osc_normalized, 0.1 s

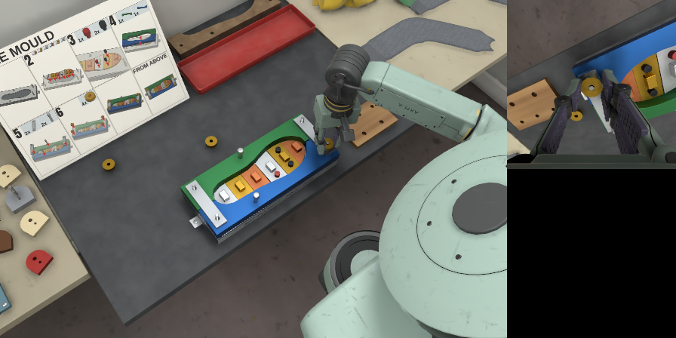R 528 -210 90, 0 0 -100, 42 91 0, 27. Base. Camera 143 312 1038, 39 -31 -87, -60 -80 2

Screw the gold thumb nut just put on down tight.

[0.000, 0.000, 0.000, 0.000, 0.000, -0.352, 0.76, 0.000, 0.000, 0.000]
